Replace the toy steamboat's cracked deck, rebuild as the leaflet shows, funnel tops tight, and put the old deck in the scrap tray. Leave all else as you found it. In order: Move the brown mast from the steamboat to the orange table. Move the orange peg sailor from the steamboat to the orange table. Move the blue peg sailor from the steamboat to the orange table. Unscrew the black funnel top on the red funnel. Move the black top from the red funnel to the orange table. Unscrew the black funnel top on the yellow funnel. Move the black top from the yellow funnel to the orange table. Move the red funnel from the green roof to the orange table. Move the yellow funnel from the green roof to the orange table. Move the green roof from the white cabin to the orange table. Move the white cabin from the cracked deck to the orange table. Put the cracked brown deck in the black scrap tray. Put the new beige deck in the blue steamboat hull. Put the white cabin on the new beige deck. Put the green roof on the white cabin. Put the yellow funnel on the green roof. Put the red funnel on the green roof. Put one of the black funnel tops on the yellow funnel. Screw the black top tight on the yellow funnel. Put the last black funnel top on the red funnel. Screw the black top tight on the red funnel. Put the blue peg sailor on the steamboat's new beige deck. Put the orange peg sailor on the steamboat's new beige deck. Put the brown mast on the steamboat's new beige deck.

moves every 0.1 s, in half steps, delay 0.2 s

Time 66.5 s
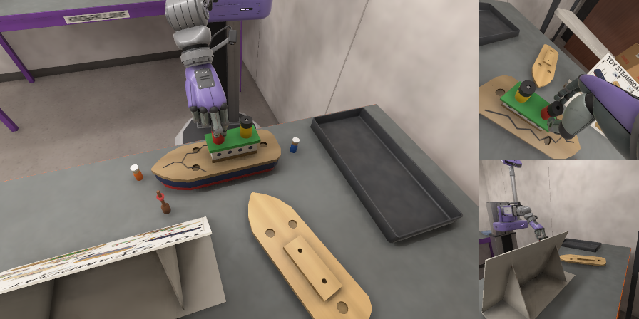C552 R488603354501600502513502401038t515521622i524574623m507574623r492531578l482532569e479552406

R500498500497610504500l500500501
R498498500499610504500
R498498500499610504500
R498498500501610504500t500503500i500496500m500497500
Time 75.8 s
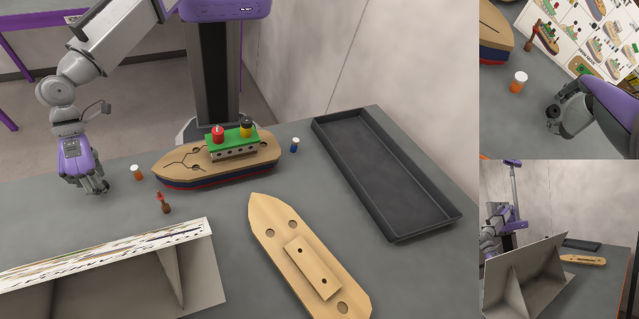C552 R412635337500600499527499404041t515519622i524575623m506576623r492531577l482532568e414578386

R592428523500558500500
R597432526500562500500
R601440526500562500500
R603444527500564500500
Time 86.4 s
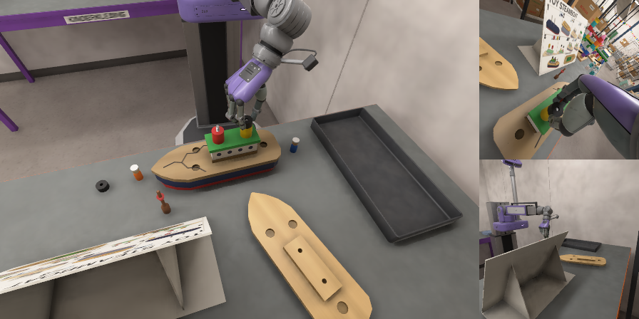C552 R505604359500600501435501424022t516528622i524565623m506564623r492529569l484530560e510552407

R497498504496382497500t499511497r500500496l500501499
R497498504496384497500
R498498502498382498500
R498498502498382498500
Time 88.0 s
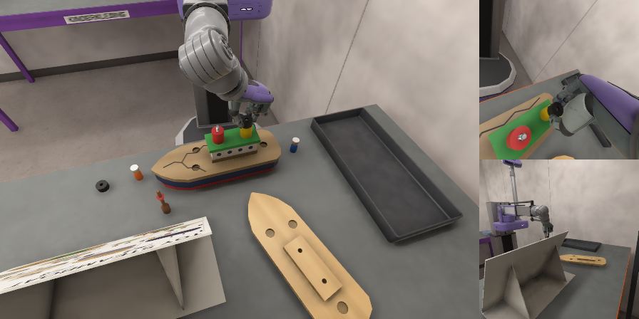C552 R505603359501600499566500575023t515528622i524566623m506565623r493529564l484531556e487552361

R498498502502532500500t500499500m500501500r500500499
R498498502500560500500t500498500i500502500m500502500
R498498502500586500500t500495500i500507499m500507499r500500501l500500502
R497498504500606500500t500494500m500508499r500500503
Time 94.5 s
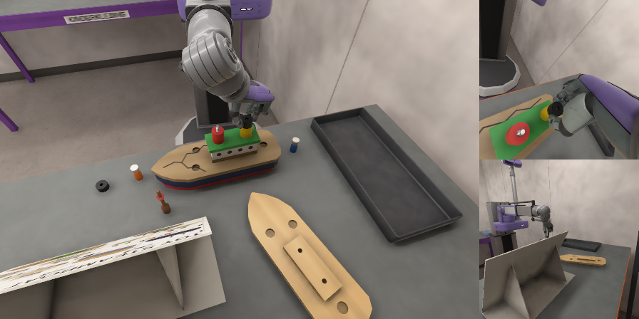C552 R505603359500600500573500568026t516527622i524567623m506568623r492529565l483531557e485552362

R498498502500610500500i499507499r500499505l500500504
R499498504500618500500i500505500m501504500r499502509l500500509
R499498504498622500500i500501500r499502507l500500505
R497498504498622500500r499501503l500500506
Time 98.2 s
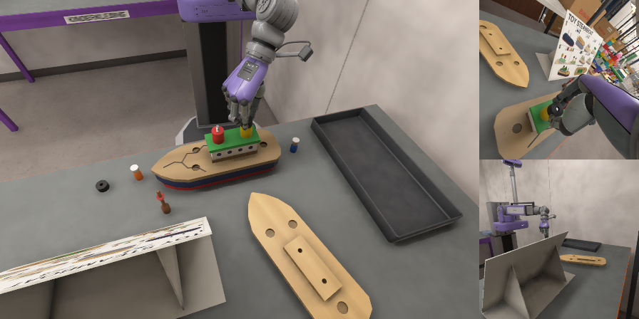C552 R505603359500600502457501410022t516528622i524565623m506565623r492528568l483530559e504552410

R496498501498382498500
R496500501498382498500
R496500501501380496500t499513496r500501497l501500500
R498498500501382496500
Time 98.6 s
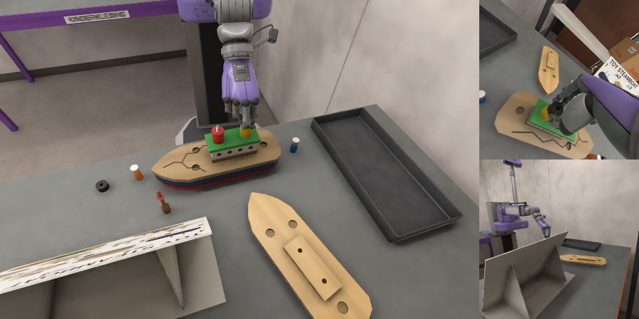C552 R505603359499600501536501407021t516529622i524566623m506565623r492528565l483531557e487552407

R498498500501382496500
R498498500500380498500
R498498500500380498500
R498500500502382498500
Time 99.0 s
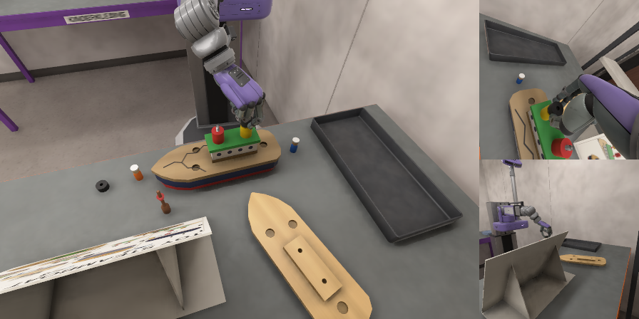C552 R505603359499600499593501462021t515529622i524566623m506565623r492529564l483531556e477552389

R498500500502380498500
R498498500502380500500
R498498500502388500500t500509497i499493498m500494498r499500499
R498498500504422501500t500503499i500498499m500498499r500500499
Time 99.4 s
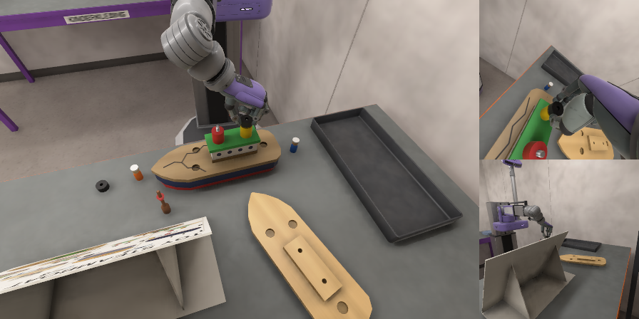C552 R505603359500600498591500541021t514529622i524566623m506565623r493529564l483531556e481552368

R498498500504464501500t500499500i500501500m500501500r501500500
R498498502502496500500r501500500
R498498502502514500500t500499500i500501500m500501500r500500499
R498498502500542500500t500499500m500501500r499500500
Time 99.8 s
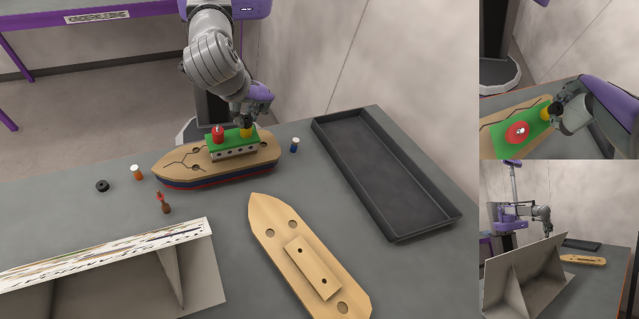C552 R505603359501600500564500577024t514528622i525567623m506566623r493529564l483531557e487552361

R498498502500568500500t500497500i500503500m500503500
R497498504500594500500t500494500i499507500m500507500r499500503l500500502
R498498502500610500500t501494500r499501507l499500508
R500498502500620500500t501497500i499504500r499501506l499500506
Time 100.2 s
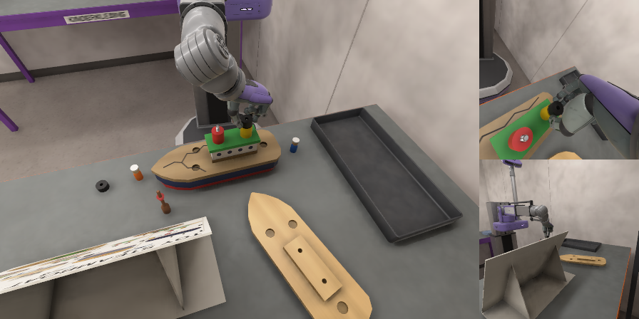C552 R505603359500600500586500552028t514526622i525569623m506569623r493529565l483531557e481552368

R499498504498622498500l499501509
R497498504498622498500i500499500m500500499r500501503
R497496504498620500500r500501503l500501506
R500498502498622500500r500501503
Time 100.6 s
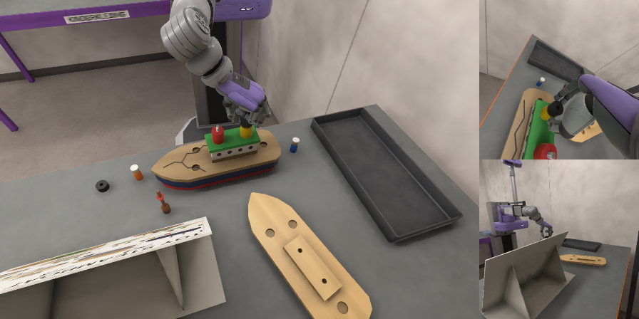C552 R505603359500600501596500473038t515522622i523574623m506574623r492530572l482531565e477552390

R500498502498620502500r499501503l501501502
R500498502498622502500l501501502
R502496502498620502500r500500502
R502496502496620501500
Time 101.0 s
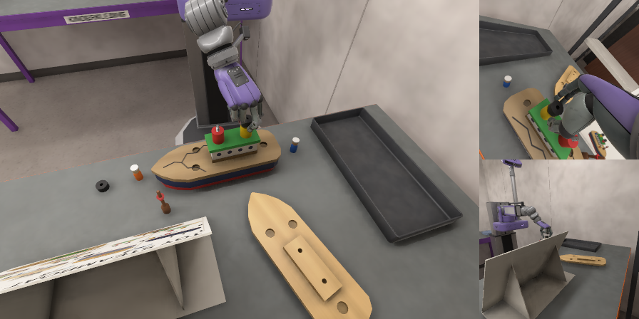C552 R505603359500600502545502411037t515522622i524574623m506574623r491531576l482531569e488552408

R500496500498620502500
R500496500497622504500
R500496498499622504500
R500498498499622504500
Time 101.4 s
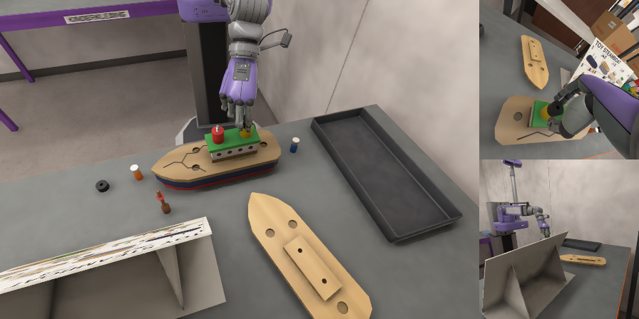C552 R505603359502600501465502406037t515522622i524573623m506574623r492531578l482532570e506552409

R498498500500622502500t500501500i500496500m500499500
R498498500502622502500t500505500i500493500m500496500
R500498500502622502500i500493500
R500498500504622503500t500504500i500493499m500496500
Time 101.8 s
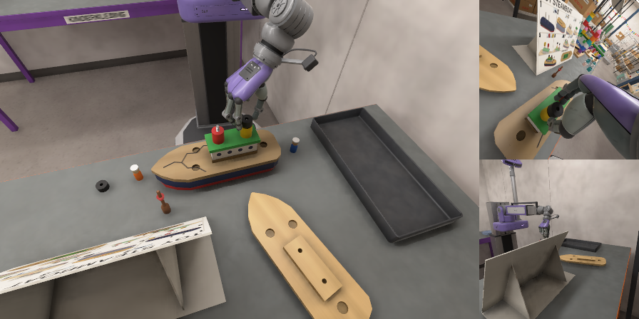C552 R505603359502600499407501463035t515522622i524572623m506573623r492531578l482532570e520552394

R498498502504612503500t500504500i500493499m500496500
R498496500504576501500t500499500i500494499m500496500
Ri500501500m501496500
R497496504502508500500t500501500i499501500m500501500
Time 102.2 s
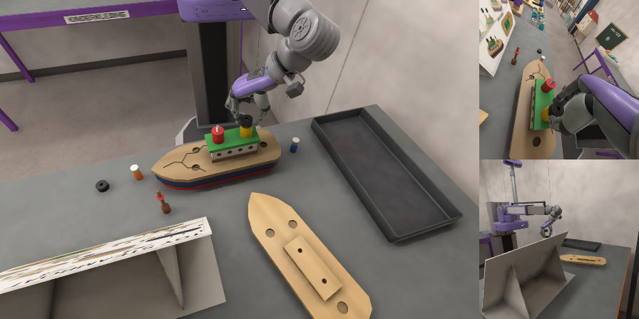C552 R505603359500600499408501539025t515526622i524564623m506568623r492531578l482532570e523552375

Rt501507499i499498500m500498499r500500499
R500498502t501512497i499494499m500496498r500499496l501500497
R500498502500476500500l502499496
R498498502500432500500m500496499r500499496
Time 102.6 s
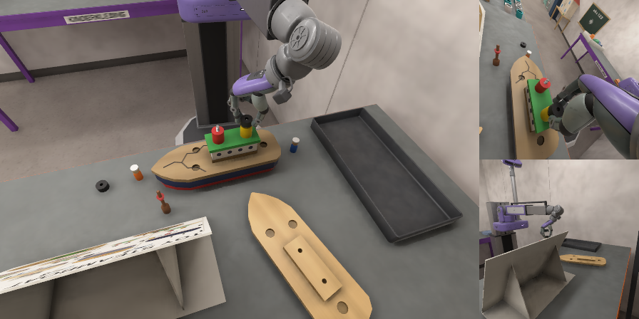C552 R505603359500600500411500546024t515527622i524565623m506567622r492531578l482532570e523552373

R498498502498398500500t501511497i499493499m500495499r500499496l502499496
R500498502498384500500t500513496i499492498m500494498r500499496l501499496
R499498504498382500500t500515495i499492498m500493498r500499496
R497498504498382500500t500517494i498491497m499492497r500499496l501499496
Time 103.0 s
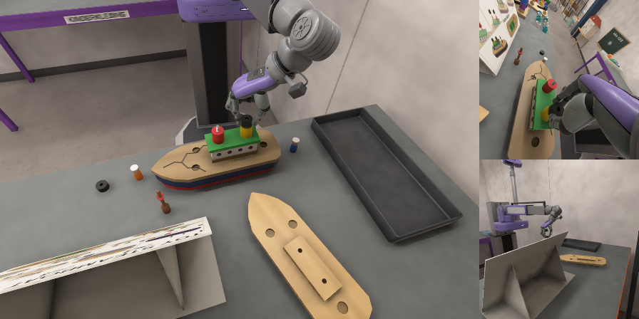C552 R505603359501600500400501499021t516529622i524564623m506566622r492530573l483531565e523552389

R497498504498380500500t500519493i498490497r500499496l501500497
R497498504498380500500r500499496
R497498504498382500500m500492497r500499496l500501498
R495498503498382498500t499518493r500499496
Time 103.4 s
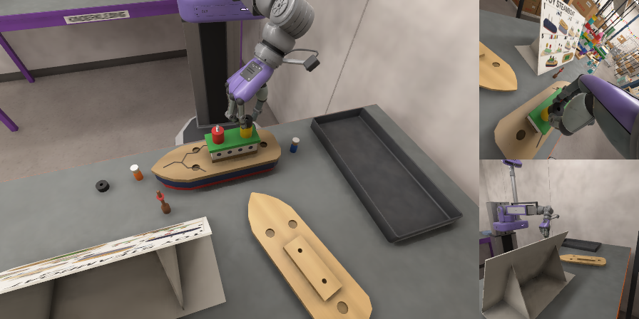C552 R506603359500600501432501426020t517529621i523564623m505566622r492529569l484530560e511552407

R495498503496380497500
R495498503496382497500r499500497l500501499
R495498503498382498500
R496498501498382498500t498517494
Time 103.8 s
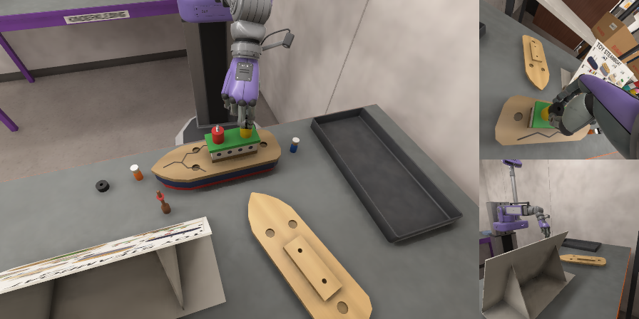C552 R506603359500600501507501400020t517530621i524564623m506566622r492528566l483530558e493552410

R496498499498382498500
R496498499499382496500
R496498499501380496500
R496498499500380498500
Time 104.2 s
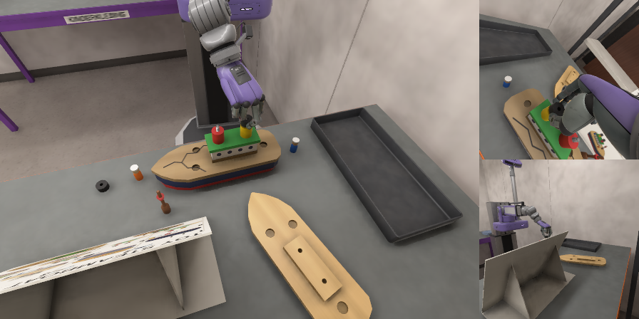C552 R506603360499600500577501436020t516530621i524564623m506566622r492528565l483531557e480552397

R496498497500382498500
R496498497502382498500
R498498498502382500500
R498498498502380500500
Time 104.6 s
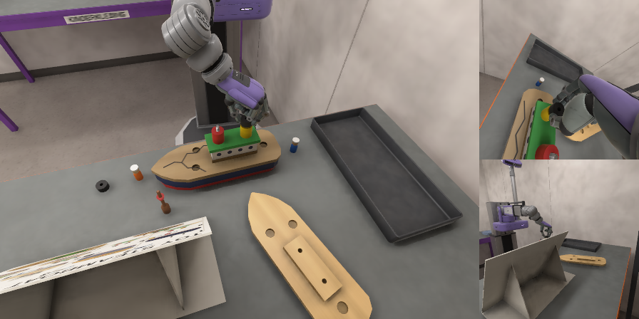C552 R505603360500600499599500512020t515530621i524563623m506566622r492528565l483531557e478552376

R498498498502402500500t499509497i499495499m500495498
R500496498502444498500t501500500i500501500m500501500r501500500
Rt500499500r501500500
R500498500500504500500m500501500r499500500
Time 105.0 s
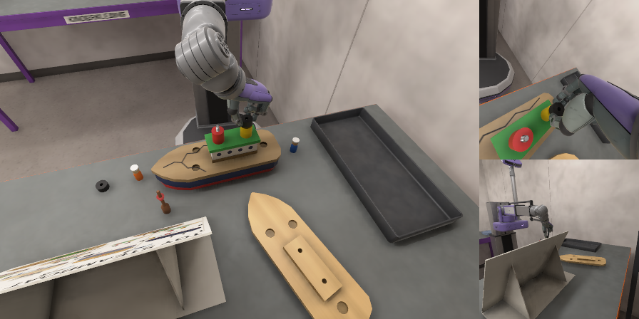C552 R505603359500600500568500574021t516530621i524564623m506567622r492528565l483531557e487552361

R500498502500528502500t499499500i500501500m500501500r499500500
R500498502500554500500m500501500
R500498502500578500500t499495500i500505500m500504500l500500501
R498498502500598500500t499494500i500507500m500506500r500500504l499501504
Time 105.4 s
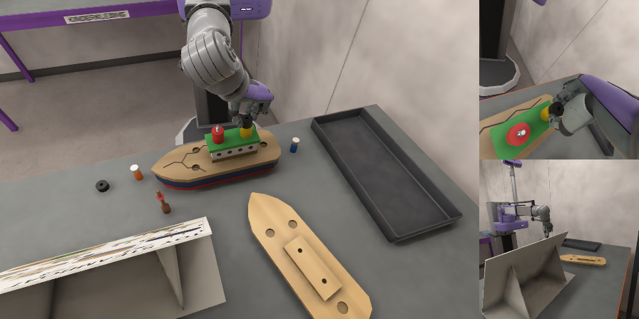C552 R505603359500600500573500568025t516527622i524566623m506568622r492528565l483531557e484552364

R498498502500608500500i500507500m500504500r500502509l500500506
R498498502500610498500i500504500l500500510
R498498502498612498500t500499500i500501500r500502508l500501507
R497498504498612500500r500502505l500501506
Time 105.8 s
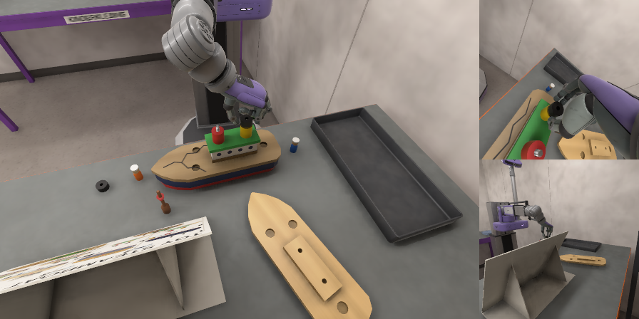C552 R505603359499600501600501508037t515522622i524573623m506573622r492529571l482531562e477552380

R499498504498612500500l500501504
R499498504498612502500
R500498502498612502500
R500498502498610502500l500500501
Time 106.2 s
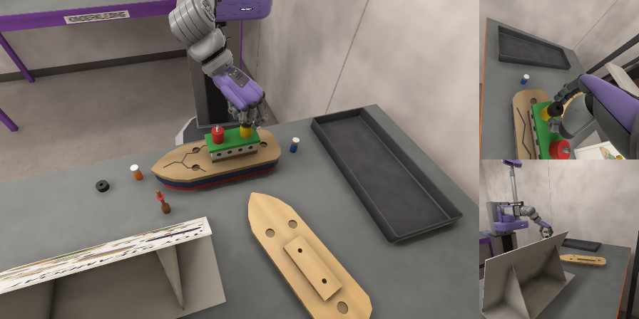C552 R505603359500600502577501436037t515521622i524574623m506573622r492531577l482532569e481552401

R500498502498610502500
R500498502498612502500
R500498500498612502500
R500498500497610504500
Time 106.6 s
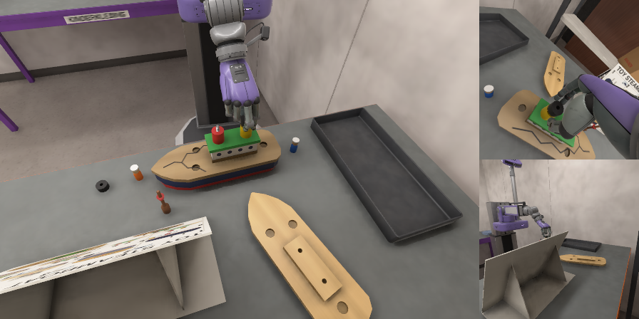C552 R505603360501600502511502401037t515521622i524574623m506573622r492532578l482532570e495552411

R498498500499610504500
R498496500499612504500
R498496500499614504500t500503500i500497500m501498500
R500498500501612504500t500504500i500496500m501496500
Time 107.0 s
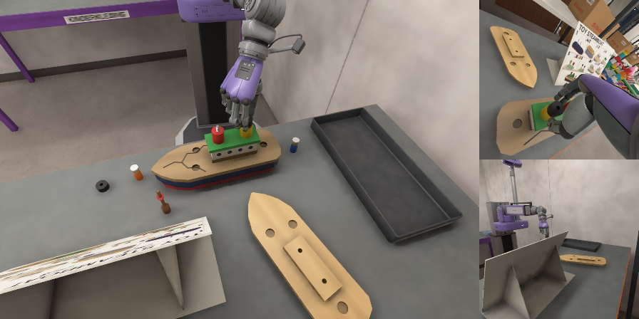C552 R505603359502600500440502420037t515521622i524574623m506573622r492532578l482532570e512552406

R498498500502612502500t500504500i500496500
R498498500502612500500t500504500i500496500m500496500
R498498500504588503500t500503500i500496500m500496500
R498498500504548503500t500503500i500496500
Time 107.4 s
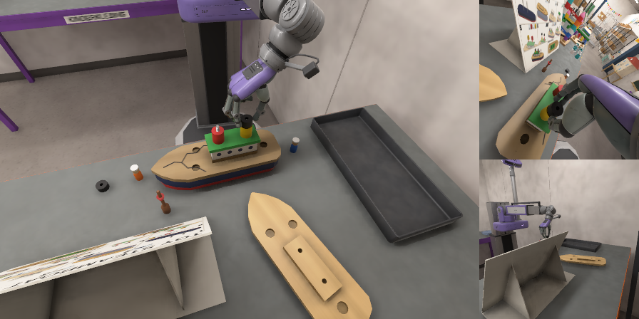C552 R505603359501600499401501485030t515525622i524570623m507570622r492532578l482532570e523552389

Rt500503500i500496500m500496500
Rt500501500i500495500m500501500
Rt501504499i499498499m499498499
R498498502500492500500t501512497i499495499m499494498r500499497l501500498
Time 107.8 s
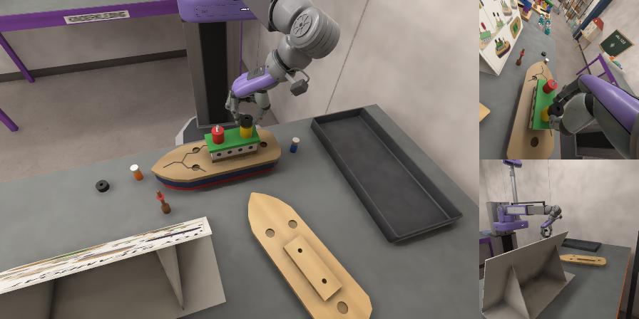C552 R505603359500600500401500516025t515527622i524566623m507567623r492532578l482532570e524552382

R498496502500454500500t502515495i498494498m499493498r500499496l502499496
R498496502500412500500t501512496m500495498r500499496
R497494504500386500500t501513496i499494498m500494498r500499496l502499496
R497494504498380500500t500515495i499493498r500499496l501499496
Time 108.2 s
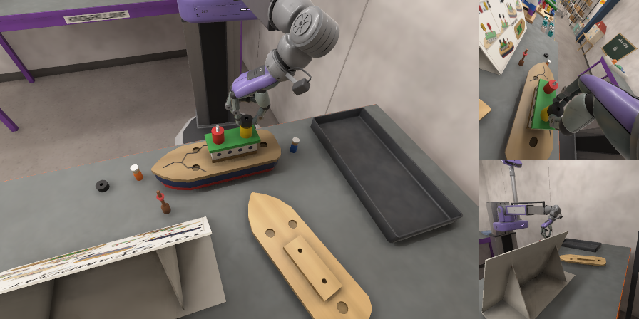C552 R505603359500600500400500496022t516529621i524565623m506566622r492531575l483531567e523552390

R497494504498378500500t499517494i499492498m500492497r500499496
R497494504498378498500t499519493i499491498m500491497r500499496l501499496
R495494503498378498500t499518493r500499496l501500497
R495494503496380497500i499489498m500490497r500499496l501500497
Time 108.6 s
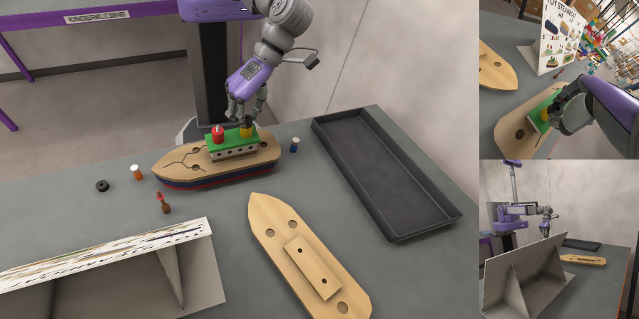C552 R505603359500600501434501425021t517529621i523565622m506566622r492530571l483530563e510551407

R495494503496380497500r500499496
R496496501496380497500t498518493r500499496l500501498
R496496501498380498500
R496494501498380498500
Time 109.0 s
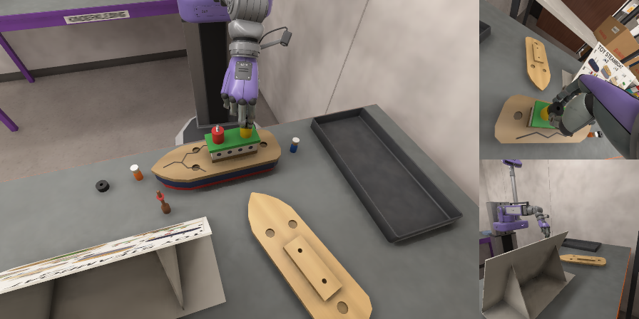C552 R505603359500600501511502401021t517530621i524565623m506567623r492528567l484530559e492551410

R496494499498380498500t498518494i498490497m500489496r499501498l500500499
R496496499499380496500
R496496499501378496500
R496494499500378498500
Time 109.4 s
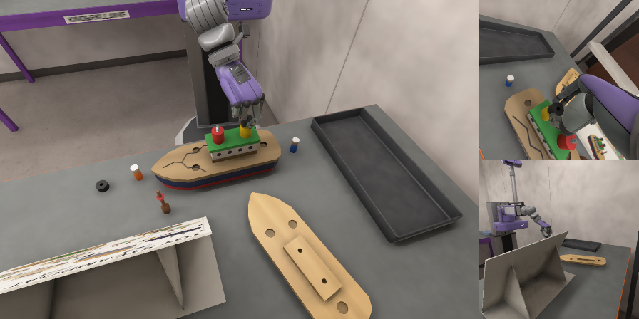C552 R505602359499600500580501440021t515530621i524564623m506566623r492528565l483531557e479551396

R496494497502380498500
R496496497502380498500
R498496498502378500500
R498496500502388500500
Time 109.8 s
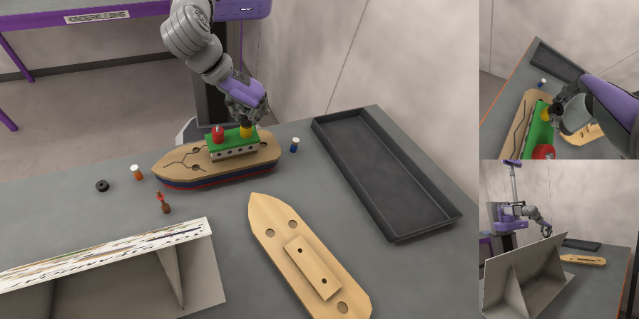C552 R505602359500600499598500519021t515530622i524564622m506566623r492529565l483531557e479551373

R500494498502426500500
R498494500502468500500
R500494500
Rt502518493i498492498r500500498
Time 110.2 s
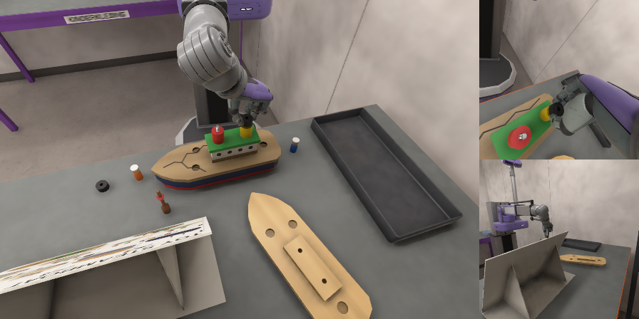C552 R505602359500600499568500573021t514530621i524564622m506567623r492529565l483531557e487551362

Rt502512496i499495499m500492497
Rt502514495i499494499m500491496
Rt501512496i499495499m500492497
R498496502500510498500
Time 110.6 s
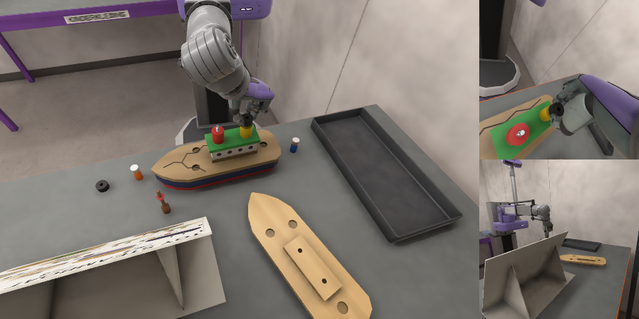C552 R505602359500600500568500574021t515529622i524564623m507567623r492529564l483531556e487551361

R498492502500532498500m499492497
R498488502500558500500
R500486502500582500500
R498484502500596500500t500514495i499493498m500491496
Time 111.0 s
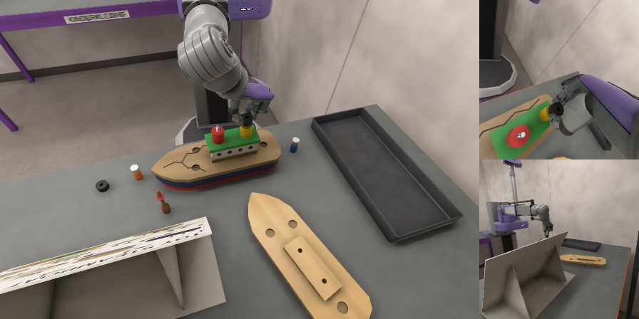C552 R505601359500600500577499564021t515529621i524564623m506567623r492529564l483531556e483550365

R498482502498602500500t500516494i498492498m500490496
R498482502498602500500t501519493i498491498m500489496
R499484504498602500500
R515484494498588500500
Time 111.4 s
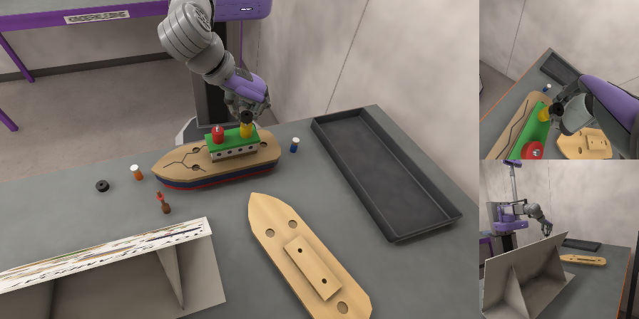C552 R505598359500600500600500504021t514529621i524564622m506566622r492529564l483531556e477548382

R544484477498562500500
R570498459498544500500
R583522451498536500500
R590542448498534500500
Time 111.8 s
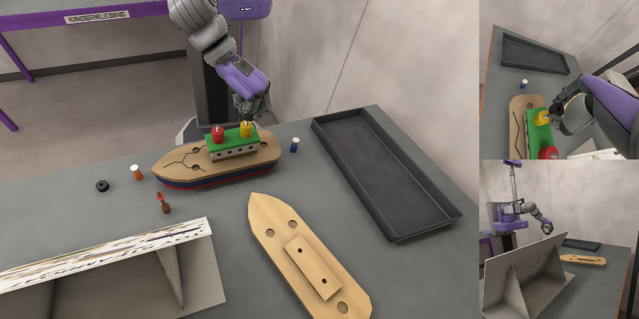C552 R510595356500600501588500452021t514529621i523564623m506566623r492529564l483531556e484546390

R589550450498534500500
R587554451498534502500
R585556451498534502500
R585558451498532500500
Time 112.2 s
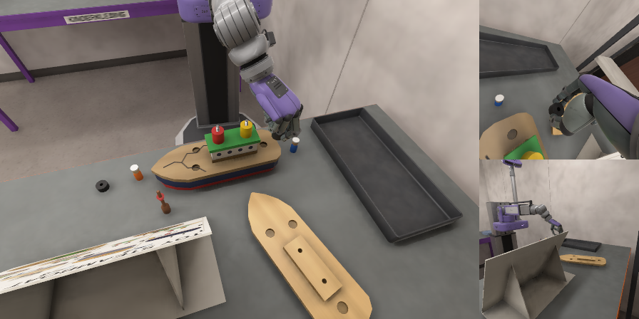C552 R527603345500600501573500432021t514530621i523564623m506566623r492529564l483531556e502554385

R585560451498532500500
R583562453498532500500
R580564454498532502500
R580568456498532502500
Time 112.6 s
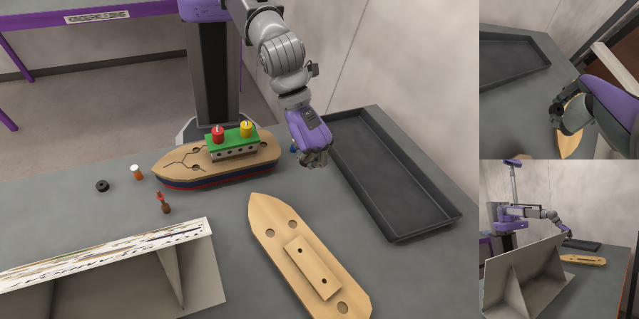C552 R544615335500600501556501417021t514530621i523564623m506566623r492529564l483531556e520564379

R578572458498530502500
R565574462498526502500
R549572471498518500500
R531558485498512500500
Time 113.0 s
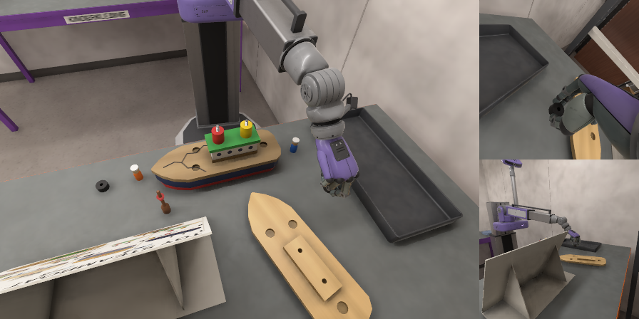C552 R560629326500600501537501407021t514530621i523564623m506566623r492529564l483531556e537576372

R511542496
R502522500
Rt501512497i499495499m499492497
hold
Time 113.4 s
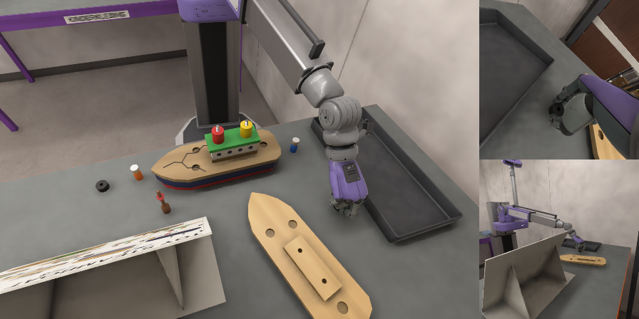C552 R565640322500600500529500404021t514530621i523564623m506566623r492529564l483531556e542584370

hold
hold
hold
hold
